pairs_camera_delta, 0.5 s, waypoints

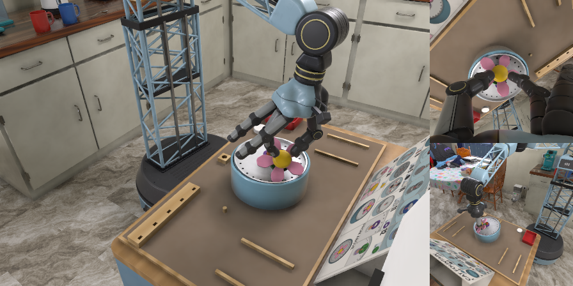R 167 13 827, -14 82 55, -97 1 -26, 27, tips 0 -26 176, 30 121 160, 0 24 178, -30 124 157. Camera 666, -4 -82 -58

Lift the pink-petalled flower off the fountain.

position x=-4 y=+2 z=-3 rotation rx=+6.1 ry=+3.7 rz=-0.2 grip=+7 thumb thumb_x=+0 thumb_y=-5 thumb_z=+0 index index_x=+0 index_y=+4 index_z=-4 middle middle_x=+0 middle_y=+5 middle_z=+0 ring ring_x=+0 ring_y=+1 ring_z=+0
